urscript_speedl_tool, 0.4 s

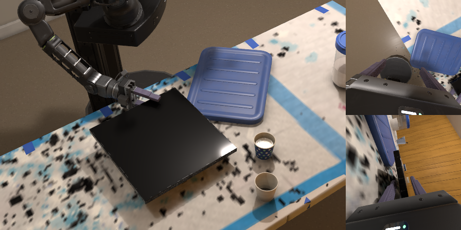R -157 1223 1253, 90 6 -43, 6 -100 -1, 47. L 127 1012 1680, 0 100 0, -23 0 -97, 110. Camera 1298, -6 71 70, 100 8 0

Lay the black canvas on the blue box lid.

speedl(in_tool([0.000, 0.001, 0.000, 0.01, 0.00, 0.02]), a=5) # right
rq_move(240) # right
speedl(in_tool([0.000, 0.000, 0.000, 0.00, 0.00, 0.00]), a=5) # left
rq_move(0) # left
